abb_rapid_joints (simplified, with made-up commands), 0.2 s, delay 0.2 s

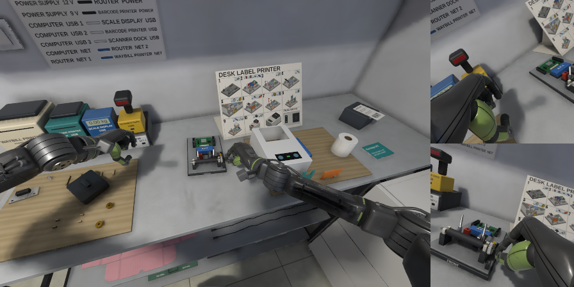R joints 47 41 -71 103 -1 -30 87, 556 -45 873, 37 51 -78, 85 15 50, 0, tips 14 40 124, 17 50 125, 6 45 63, -10 42 56, -22 42 51. L joints 66 76 -74 119 50 -42 59, 504 272 958, 22 -25 -94, -97 4 -24, 17, tips 17 -24 107, 17 -70 107, 6 -43 74, -10 -40 66, -21 -39 59. Torso joints 408. Base. Head 0 44. Camera 105 1 1381, 72 0 -69, 0 -100 0
T_ROB_R: MoveAbsJ [46.7,40.6,-70.8,102.8,-1.3,-29.6,86.6], v10, fine, tool0;
T_ROB_R: g_MoveTo 0.0;
T_ROB_R: Set_thumb [14.1,40.4,124.1];
T_ROB_R: Set_index [16.9,49.7,124.9];
T_ROB_R: Set_middle [6.2,44.8,63.1];
T_ROB_R: Set_ring [-9.9,42.4,56.2];
T_ROB_R: Set_little [-21.9,41.9,51.1];
T_ROB_L: MoveAbsJ [66.3,75.9,-73.7,119.0,49.9,-41.6,58.6], v10, fine, tool0;
T_ROB_L: g_MoveTo 17.5;
T_ROB_L: Set_thumb [17.1,-23.9,106.6];
T_ROB_L: Set_index [17.2,-69.6,107.5];
T_ROB_L: Set_middle [6.4,-43.3,73.8];
T_ROB_L: Set_ring [-9.7,-40.2,66.1];
T_ROB_L: Set_little [-21.1,-39.2,59.1];
Set_torso [407.9];
Set_base [0.0,0.0,0.0];
Set_head [0.0,43.5];

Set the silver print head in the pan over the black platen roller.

T_ROB_R: MoveAbsJ [59.7,43.4,-78.8,104.3,15.1,-29.8,79.5], v300, fine, tool0;
T_ROB_R: Set_thumb [15.0,34.4,123.6];
T_ROB_R: Set_index [15.9,57.8,125.4];
T_ROB_R: Set_middle [6.2,44.3,68.1];
T_ROB_R: Set_ring [-9.8,41.0,59.6];
T_ROB_R: Set_little [-21.4,40.4,54.5];
T_ROB_L: MoveAbsJ [68.0,83.8,-71.6,117.4,59.0,-45.2,51.8], v300, fine, tool0;
T_ROB_L: g_MoveTo 38.7;
T_ROB_L: Set_thumb [14.1,-10.2,114.5];
T_ROB_L: Set_index [14.7,-84.6,116.0];
T_ROB_L: Set_middle [6.4,-43.4,73.6];
T_ROB_L: Set_ring [-9.7,-40.2,66.2];
T_ROB_L: Set_little [-21.0,-39.4,58.8];
Set_head [0.2,43.5];
